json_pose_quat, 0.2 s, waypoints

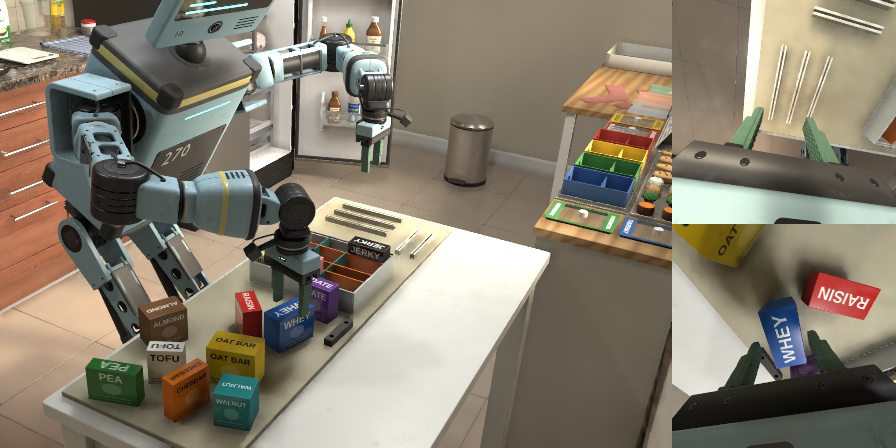R 562 -267 100, 0 0 -100, -96 29 0, 64. L 434 351 168, 0 0 -100, -1 -100 0, 56. Base. Camera 1202 -1352 876, -41 81 -43, 88 47 5
{"right": {"position": [0.562, -0.267, 0.100], "rotation": [0.001, 0.594, -0.804, -0.001], "gripper": 0.064}, "left": {"position": [0.434, 0.351, 0.168], "rotation": [0.001, 1.000, -0.004, 0.000], "gripper": 0.056}, "base": [0.000, 0.000, 0.000]}

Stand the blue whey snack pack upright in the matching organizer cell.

{"right": {"position": [0.562, -0.267, 0.085], "rotation": [-0.001, 0.594, -0.804, 0.002]}}
